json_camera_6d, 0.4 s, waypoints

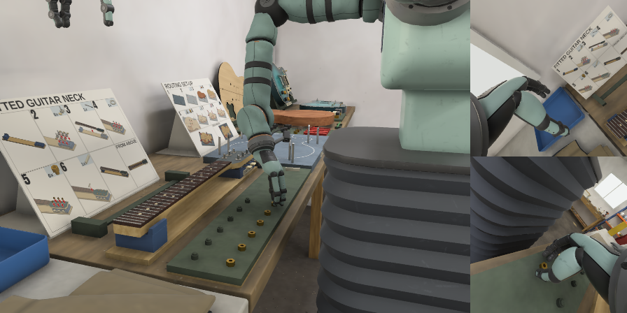R 95 97 914, 9 97 22, 18 20 -96, 25, tips 13 21 105, 20 58 106, 5 57 105. L -227 -208 598, 0 97 24, 94 8 -32, 70, tips 12 2 105, 18 -80 105, 3 -81 105. Base. Camera 329, 0 -97 -24
{"right": {"position": [0.095, 0.097, 0.914], "rotation": [0.980, -0.127, 0.152, 0.176, 0.202, -0.963], "gripper": 0.025, "thumb": [0.013, 0.021, 0.105], "index": [0.020, 0.058, 0.106], "middle": [0.005, 0.057, 0.105]}, "left": {"position": [-0.227, -0.208, 0.598], "rotation": [0.335, -0.226, 0.915, 0.942, 0.083, -0.325], "gripper": 0.070, "thumb": [0.012, 0.002, 0.105], "index": [0.018, -0.080, 0.105], "middle": [0.003, -0.081, 0.105]}, "base": [0.000, 0.000, 0.000]}

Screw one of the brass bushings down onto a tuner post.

{"right": {"position": [0.092, 0.101, 0.912], "rotation": [0.938, -0.085, 0.335, 0.346, 0.220, -0.912], "gripper": 0.024, "thumb": [0.013, 0.021, 0.104], "index": [0.020, 0.058, 0.106], "middle": [0.005, 0.057, 0.105]}, "left": {"position": [-0.227, -0.208, 0.598], "rotation": [0.335, -0.226, 0.915, 0.942, 0.083, -0.325], "gripper": 0.070, "thumb": [0.012, 0.002, 0.105], "index": [0.017, -0.080, 0.105], "middle": [0.003, -0.081, 0.105]}, "base": [0.000, 0.000, 0.000]}
